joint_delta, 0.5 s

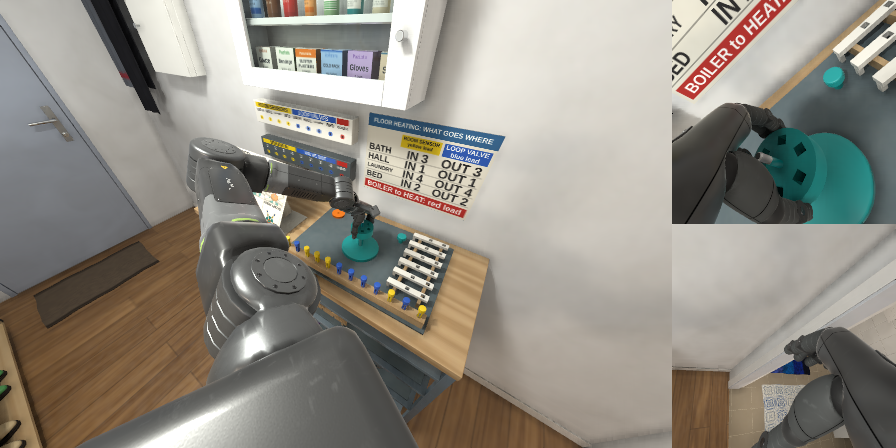R joints 126 23 -75 55 -99 101 -149, 541 -175 609, -1 0 -100, 100 0 -1, 96, tips 15 -12 123, 21 106 124, 4 106 125, -13 107 122, -28 104 102. L joints 60 99 -85 104 57 -36 51, 361 575 107, 0 0 -100, -91 -42 0, 72, tips 15 -3 125, 24 -90 125, 6 -90 125, -10 -40 59, -21 -40 54. Torso joints 396. Base. Head 65 40. Camera 27 80 637, 32 69 -65, 90 -43 0

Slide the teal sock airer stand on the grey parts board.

R500504501504501500501500 L506494516479502472523485t502465495i498518499m499517498r499498498l500499498 B500500500
